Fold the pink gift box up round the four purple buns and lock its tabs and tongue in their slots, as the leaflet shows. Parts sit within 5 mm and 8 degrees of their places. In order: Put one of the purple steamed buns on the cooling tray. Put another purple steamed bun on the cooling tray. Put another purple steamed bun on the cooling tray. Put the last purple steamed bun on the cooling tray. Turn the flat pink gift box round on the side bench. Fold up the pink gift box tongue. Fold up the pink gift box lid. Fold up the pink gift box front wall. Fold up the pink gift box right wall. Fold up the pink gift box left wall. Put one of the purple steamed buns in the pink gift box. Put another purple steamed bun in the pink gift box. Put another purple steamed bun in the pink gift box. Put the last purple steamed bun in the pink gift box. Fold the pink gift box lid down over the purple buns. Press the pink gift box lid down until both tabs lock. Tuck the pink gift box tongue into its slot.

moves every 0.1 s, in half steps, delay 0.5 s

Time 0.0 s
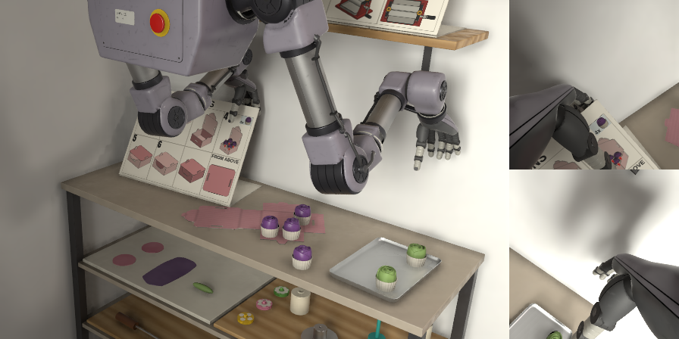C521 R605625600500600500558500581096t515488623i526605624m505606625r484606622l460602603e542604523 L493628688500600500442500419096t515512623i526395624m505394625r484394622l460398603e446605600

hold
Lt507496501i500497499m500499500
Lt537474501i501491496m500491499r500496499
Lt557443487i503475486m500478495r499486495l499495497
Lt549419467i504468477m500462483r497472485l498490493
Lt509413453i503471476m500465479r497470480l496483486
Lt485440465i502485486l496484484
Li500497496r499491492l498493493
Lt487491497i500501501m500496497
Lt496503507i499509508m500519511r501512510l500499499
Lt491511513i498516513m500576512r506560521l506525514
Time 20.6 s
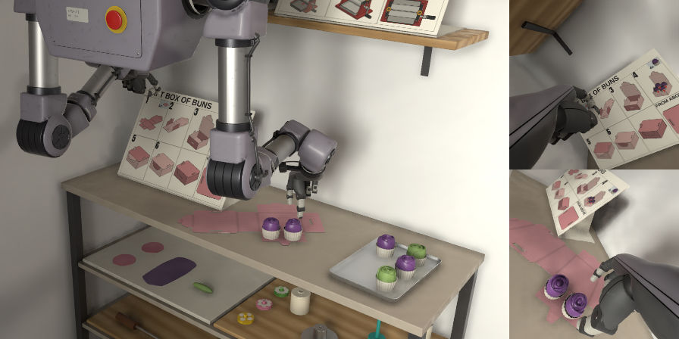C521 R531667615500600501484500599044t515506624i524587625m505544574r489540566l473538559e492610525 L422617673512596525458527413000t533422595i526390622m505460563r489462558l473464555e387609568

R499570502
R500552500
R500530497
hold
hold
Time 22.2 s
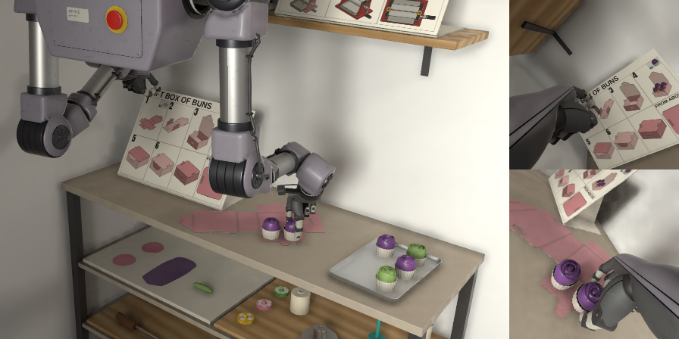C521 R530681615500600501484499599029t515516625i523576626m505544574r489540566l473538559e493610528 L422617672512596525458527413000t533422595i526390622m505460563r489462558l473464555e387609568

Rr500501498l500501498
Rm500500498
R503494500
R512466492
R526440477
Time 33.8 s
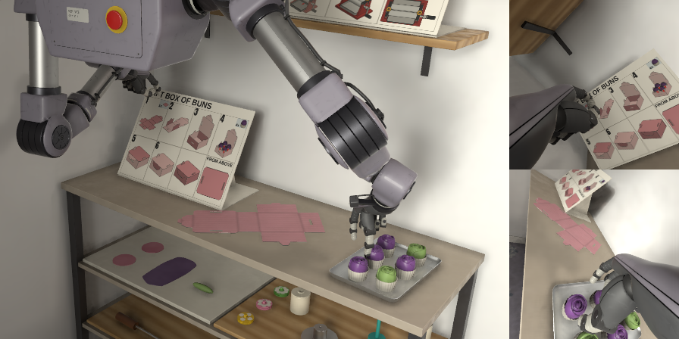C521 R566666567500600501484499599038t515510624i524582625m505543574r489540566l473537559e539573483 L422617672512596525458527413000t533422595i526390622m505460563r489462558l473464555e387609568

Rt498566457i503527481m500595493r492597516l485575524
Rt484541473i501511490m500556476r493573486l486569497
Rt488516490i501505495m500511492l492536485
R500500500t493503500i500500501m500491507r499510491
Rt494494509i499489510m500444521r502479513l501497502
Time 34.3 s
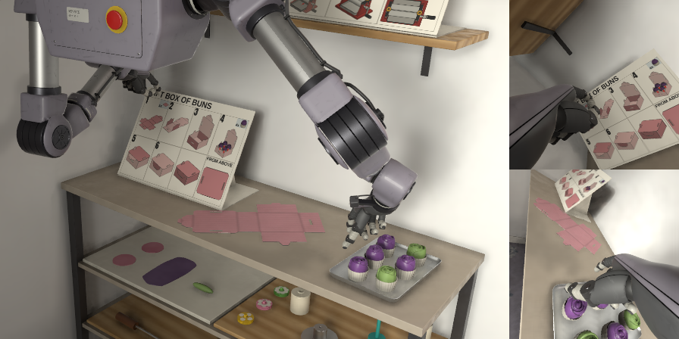C521 R566666567500600501484499599036t574561603i528628611m505597627r487567616l471548593e539574483 L422617672512596525458527413000t533422595i526390622m505460563r489462558l473464555e387609568

Rt488487514i498480516m500403494r507423513l509459514
Rt481481515i498478515m500409453r509400474l516425492
Rt481485509i498485509m500452440r505429440l514431460
Rt486489505m500490462l507464455
Rt493495501i499494503l501494472
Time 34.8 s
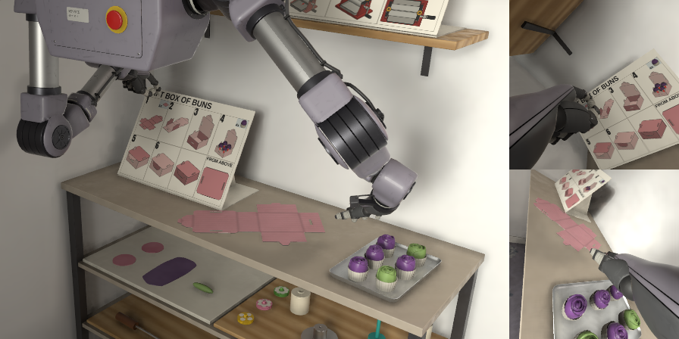C521 R566666567500600501484499599025t559601578i530640601m505641613r480640602l457616591e539574483 L422617672512596525458527413000t533422595i526390622m505460563r489462558l473464555e387609568

Rt497497501i499495503m500500496r500501494
Rl500501496 B500499500
B499493503
B497481508
Rt500500499 B494467514
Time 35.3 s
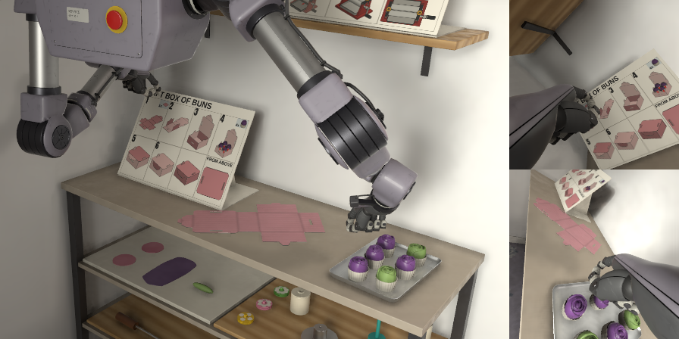C521 R566666567500600501484499599000t534579594i527614619m505540566r489537560l473535559e539574483 L422617672512596525458527413000t533422595i526390622m505460563r489462558l473464555e387609568

B492456519
B491448523
B491441526
B491440526
B491441525
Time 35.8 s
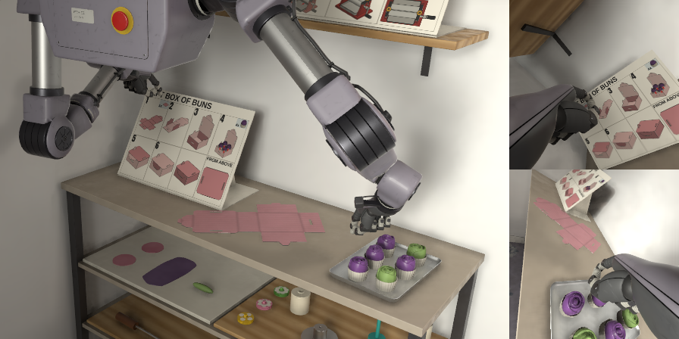C521 R569666567500600501482499598000t533578595i526610621m505540564r489538558l473536555e543574482 L424617669511596525460527413000t533422595i526390622m505460563r489462558l473464555e389609566

B491446524
B492453521
B493462517
B496474511
B498488506
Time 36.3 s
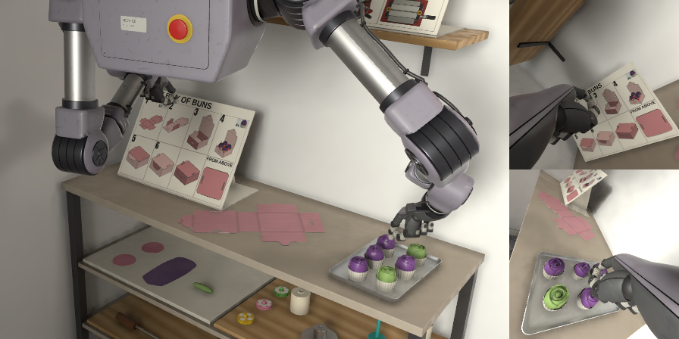C521 R596666561500600501472500596000t533578594i526610621m505540564r489538558l473536555e579574475 L441617649509596526469527409000t533422595i526390622m505460563r489462558l473464555e418609541

hold
hold
hold
hold
hold
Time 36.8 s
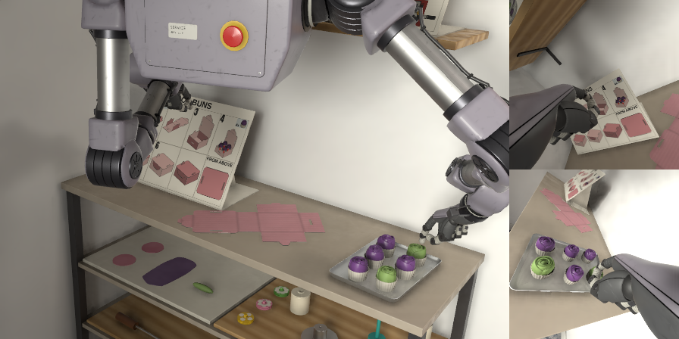C521 R610665559500600501467500594000t533578594i526610621m505540564r489538558l473536555e598574472 L450617638508596526474527407000t533422595i526390622m505460563r489462558l473464555e433609530

hold
R473508535502498501500 L501524496500516500500
R444518571504498501500 L503550492497530500500
R426522590506498502500 L497560495496536502500
R435518589506498502500 L505560497497538500500
R438516588506496502500 L508562496498538499500
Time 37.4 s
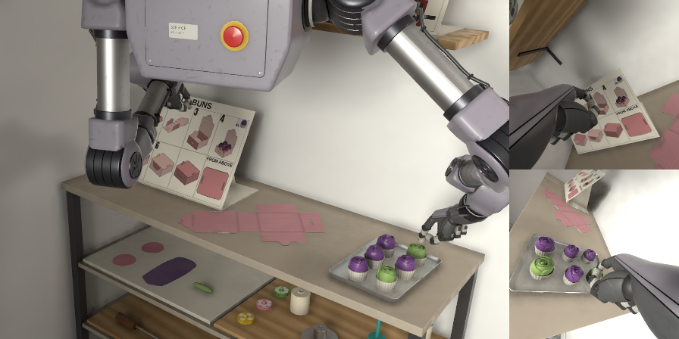C521 R609666559500600501467499594000t533578594i526610621m505540564r489538558l473536555e597574472 L450617638507596526474527407000t533422595i526390622m505460563r489462558l473464555e433609530

R432518589506496502500 L505562497497538500500
R430520585504498501500 L504560498497536500500
R434520583504498501500 L508562499497538500500
R434520583506498502500 L510562500497538500500
R437518580506496502500 L510558503499538502500
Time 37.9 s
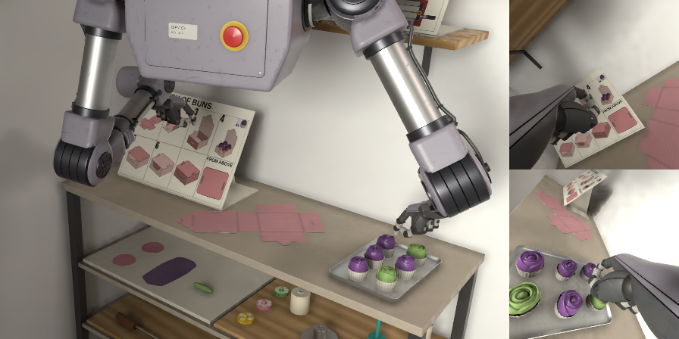C521 R595670579498600505465495594000t533578594i526610621m505540564r489538558l473536555e576598486 L451631637513597521448525418000t533422595i526390622m505460563r489462558l473464555e413606531

R438518578506496502500 L512558501499538502500
R438520578506498502500 L513560503497536500500
R435522582506498502500 L515560504497536500500
R435520582504498501500 L516558505499538502500
R435518582504498501500 L518558504500538503500
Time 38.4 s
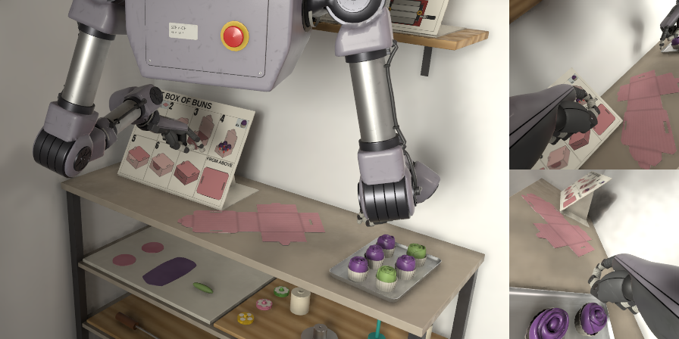C521 R578675600496600509463490592000t533578594i526610621m505540564r489538558l473536555e559608504 L453646636517597515425523438000t533422595i526390622m505460563r489462558l473464555e406605538

R436516577506498502500 L519560505499536502500
R462508549504498501500 L519558505498536503500
R488504516 L522558502499536504500
L524560501500536503500
L522554502500534503500
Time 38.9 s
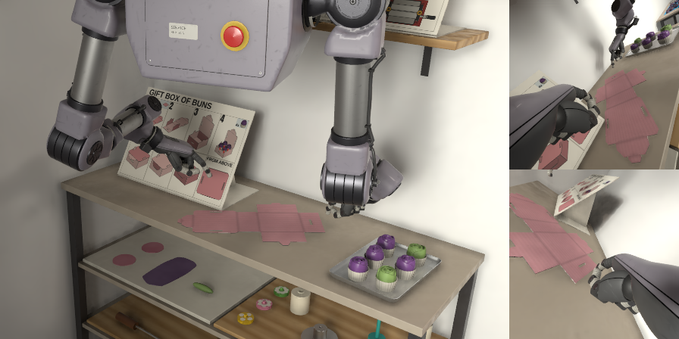C521 R561681622494599514461485591000t533578594i526610621m505540564r489538558l473536555e545609526 L457662637519598507408521467000t533422595i526390622m505460563r489462558l473464555e410607550

L513532503500522503500
hold
hold
hold
hold
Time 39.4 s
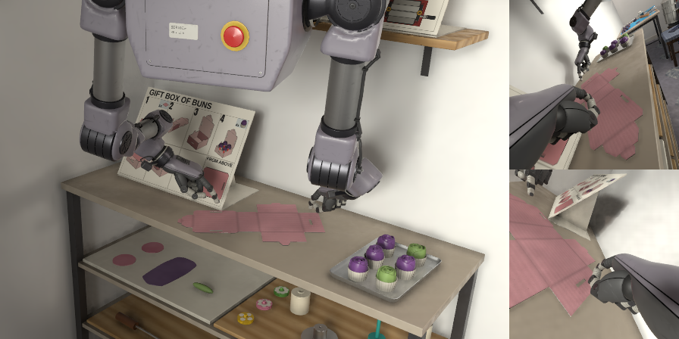C521 R552683633493598516459482590000t533578594i526610621m505540564r489538558l473536555e540607536 L463680637518598500402518503000t533422595i526390622m505460563r489462558l473464555e425606570

hold
hold
hold
hold
R499500502
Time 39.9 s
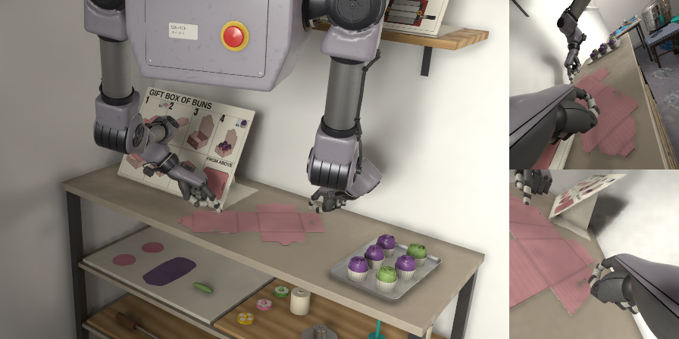C521 R552683633493598516459482590000t533578594i526610621m505540564r489538558l473536555e540607536 L464683638517599499402517510000t533422595i526390622m505460563r489462558l473464555e426605572

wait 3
R499516502 L500516500
R498532503 L500534500
R501534506 L502536501
R503528502 L502530501
R501518488 L498518493
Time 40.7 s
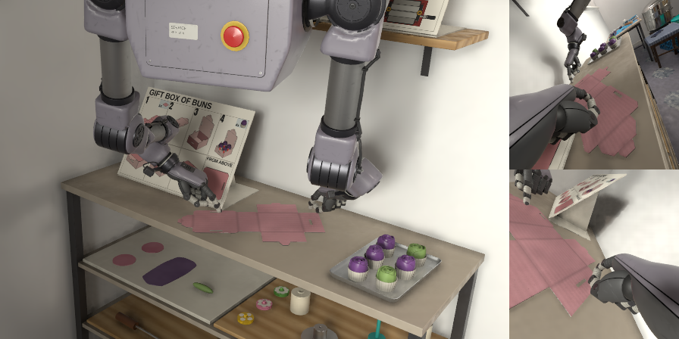C521 R552683633493598516459482590000t533578594i526610621m505540564r489538558l473536555e540607537 L464683638517599499402517509000t533422595i526390622m505460563r489462558l473464555e426605572

R500506472 L497506485
R499506456 L496506476i500501500
R499504453 L497506475
R499504453i500496501 L496506476i500502501
R499506453 L494504475i500503501
